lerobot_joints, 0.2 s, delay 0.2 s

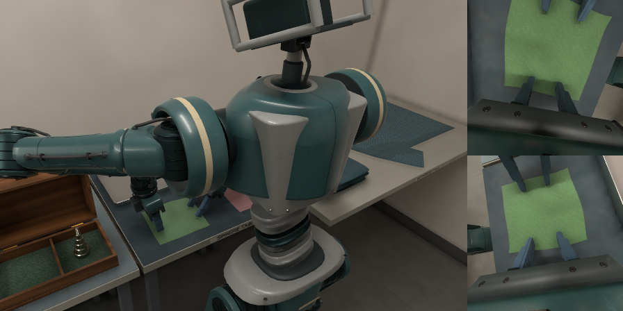R joints 57 26 -96 111 -125 51 -1, 310 62 17, 0 53 -85, 100 0 0, 44. L joints 82 57 -121 125 -115 53 -15, 311 191 15, 0 -17 -98, -100 0 0, 42. Torso joints 475. Base. Camera -458 453 718, 71 -48 -51, -54 -84 5
{"right_j1.pos": 56.6, "right_j2.pos": 25.6, "right_j3.pos": -95.6, "right_j4.pos": 111.0, "right_j5.pos": -125.1, "right_j6.pos": 50.9, "right_j7.pos": -1.3, "right_grip.pos": 40, "left_j1.pos": 82.3, "left_j2.pos": 56.6, "left_j3.pos": -121.4, "left_j4.pos": 125.1, "left_j5.pos": -114.9, "left_j6.pos": 52.9, "left_j7.pos": -14.8, "left_grip.pos": 39, "t1.pos": 475.1, "forward.pos": 0.0, "left.pos": 0.0, "turn_left.pos": 0.0}

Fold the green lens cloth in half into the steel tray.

{"right_j1.pos": 56.4, "right_j2.pos": 25.5, "right_j3.pos": -95.9, "right_j4.pos": 110.8, "right_j5.pos": -125.6, "right_j6.pos": 51.0, "right_j7.pos": -1.2, "right_grip.pos": 35, "left_j1.pos": 82.1, "left_j2.pos": 56.2, "left_j3.pos": -121.4, "left_j4.pos": 124.8, "left_j5.pos": -115.0, "left_j6.pos": 52.8, "left_j7.pos": -14.6, "left_grip.pos": 36, "t1.pos": 474.5, "forward.pos": -0.2, "left.pos": -0.1, "turn_left.pos": 0.0}
